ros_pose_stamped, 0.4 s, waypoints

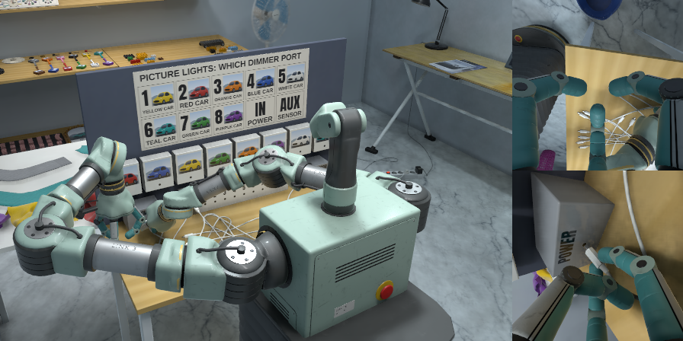R 676 185 36, 75 13 -65, -66 24 -72, 20, tips 0 29 102, 9 4 147, -14 6 150. L 446 336 167, 0 0 -100, 82 57 0, 28, tips 0 22 133, 19 -11 133, -19 -11 132. Base. Camera -627 583 924, 76 -45 -47, -51 -86 0
right_pose: {position: {x: 0.6762, y: 0.1854, z: 0.0358}, orientation: {x: -0.580, y: 0.698, z: -0.211, w: 0.363}}
right_gripper: {position: 0.0201}
right_thumb: {thumb_x: 0.0000, thumb_y: 0.0288, thumb_z: 0.1024}
right_index: {index_x: 0.0088, index_y: 0.0040, index_z: 0.1470}
right_middle: {middle_x: -0.0144, middle_y: 0.0061, middle_z: 0.1503}
left_pose: {position: {x: 0.4459, y: 0.3356, z: 0.1674}, orientation: {x: 0.461, y: 0.887, z: -0.001, w: 0.001}}
left_gripper: {position: 0.0277}
left_thumb: {thumb_x: 0.0000, thumb_y: 0.0222, thumb_z: 0.1326}
left_index: {index_x: 0.0190, index_y: -0.0106, index_z: 0.1326}
left_middle: {middle_x: -0.0188, middle_y: -0.0108, middle_z: 0.1322}
base: {forward: 0.0000, left: 0.0000, turn_left: 0.000}

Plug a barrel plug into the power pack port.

right_pose: {position: {x: 0.6807, y: 0.1854, z: 0.0363}, orientation: {x: -0.580, y: 0.698, z: -0.212, w: 0.363}}
right_gripper: {position: 0.0053}
right_thumb: {thumb_x: 0.0000, thumb_y: 0.0287, thumb_z: 0.1025}
right_index: {index_x: -0.0023, index_y: 0.0034, index_z: 0.1435}
right_middle: {middle_x: -0.0052, middle_y: 0.0041, middle_z: 0.1469}
left_pose: {position: {x: 0.4459, y: 0.3355, z: 0.1675}, orientation: {x: 0.461, y: 0.887, z: -0.001, w: 0.001}}
left_gripper: {position: 0.0284}
left_thumb: {thumb_x: 0.0000, thumb_y: 0.0221, thumb_z: 0.1326}
left_index: {index_x: 0.0188, index_y: -0.0104, index_z: 0.1323}
left_middle: {middle_x: -0.0183, middle_y: -0.0101, middle_z: 0.1321}
